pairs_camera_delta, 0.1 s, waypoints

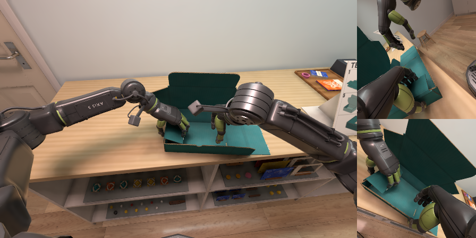R 124 44 507, 0 73 68, 2 -68 73, 44, tips 15 17 124, 21 76 126, 4 77 125, -12 77 122, -27 79 109. L -24 56 600, 5 69 73, -100 3 5, 62, tips 15 -11 125, 21 -87 125, 4 -89 124, -12 -84 122, -27 -85 109. Base. Head 12 46. Camera 1381, 0 -70 -72

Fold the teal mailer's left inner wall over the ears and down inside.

R: position x=-24 y=+21 z=+22 rotation rx=+3.9 ry=-0.5 rz=-0.3 grip=+1 thumb thumb_x=+0 thumb_y=+0 thumb_z=+0 index index_x=+0 index_y=+0 index_z=+0 middle middle_x=+0 middle_y=+0 middle_z=+0 ring ring_x=+0 ring_y=+1 ring_z=+0 little little_x=+0 little_y=+1 little_z=+0 | L: position x=-4 y=+7 z=+6 rotation rx=-0.8 ry=-1.2 rz=+1.1 grip=-4 thumb thumb_x=+0 thumb_y=-2 thumb_z=+0 index index_x=+0 index_y=+2 index_z=+0 middle middle_x=+1 middle_y=+2 middle_z=+2 ring ring_x=+0 ring_y=+1 ring_z=+0 little little_x=+0 little_y=+0 little_z=+0 | base forward=+0 left=+0 turn_left=+0.0 | head pan=-0.8 tilt=-0.3
